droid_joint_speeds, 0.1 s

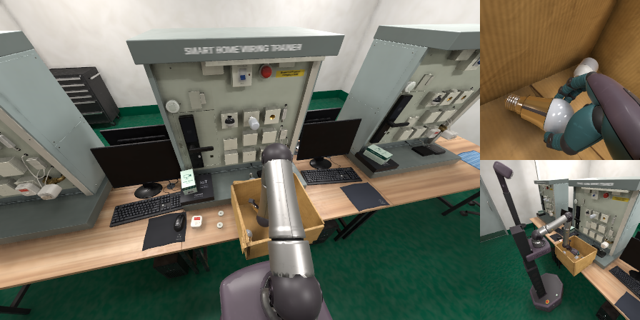R joints 11 70 1 116 21 -47 32, 483 -98 53, 28 18 -94, 55 -83 1, 48, tips 15 16 124, 23 78 125, 7 79 125, -10 41 57, -22 42 51. Torso joints 809. Base. Head -12 43. Camera 24 137 950, 71 -15 -68, -20 -98 0

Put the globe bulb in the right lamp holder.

[-0.15, -0.66, -0.05, 0.41, 0.32, 0.15, -0.13, 0.65, 0.000, 0.000, 0.000, 0.000, 0.000, 0.000, 0.000, 0.000, 0.000, 0.000, 0.000, 0.000, 0.000, 0.000, 0.000, 0.000, 0.000, 0.000, 0.00, 0.00, 0.00]
